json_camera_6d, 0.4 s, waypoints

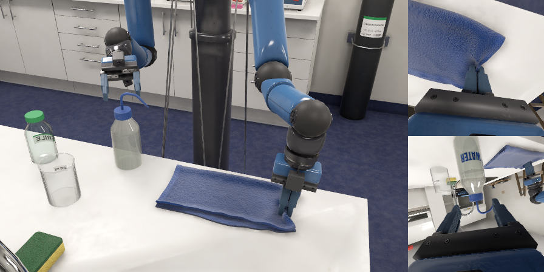R -215 -112 996, 18 77 -61, 98 -10 16, 72. L 183 162 851, -13 88 45, 96 22 -17, 7. Camera 600, 0 -85 -52
{"right": {"position": [-0.215, -0.112, 0.996], "rotation": [-0.063, 0.626, 0.777, 0.982, -0.102, 0.162], "gripper": 0.072}, "left": {"position": [0.183, 0.162, 0.851], "rotation": [0.253, -0.408, 0.877, 0.959, 0.225, -0.172], "gripper": 0.007}}

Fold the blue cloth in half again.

{"right": {"position": [-0.215, -0.112, 0.995], "rotation": [-0.063, 0.625, 0.778, 0.982, -0.102, 0.162], "gripper": 0.072}, "left": {"position": [0.181, 0.163, 0.854], "rotation": [0.258, -0.412, 0.874, 0.957, 0.230, -0.175], "gripper": 0.006}}
